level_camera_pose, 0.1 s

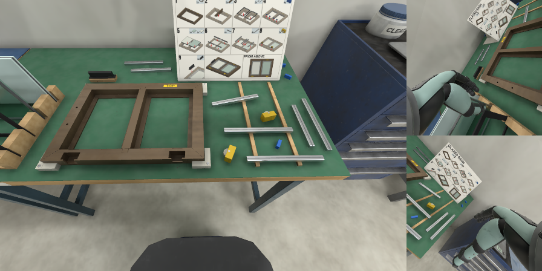R 410 82 195, 0 100 0, -3 0 100, 81, tips 13 -10 103, 18 89 104, 3 89 105. L -503 213 287, 0 100 1, -35 1 -94, 26, tips 13 -20 104, 18 -59 106, 4 -59 105. Base. Camera 432, 1 83 56, 100 -1 0
R602521299500600500497500600081t500500500i500500500m500500500 L374553322500600501465501406026t500500500i500500500m500500500 B500500500

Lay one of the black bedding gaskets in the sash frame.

R603521299500600500497500600081 L363553316500600500477500403026i500500499
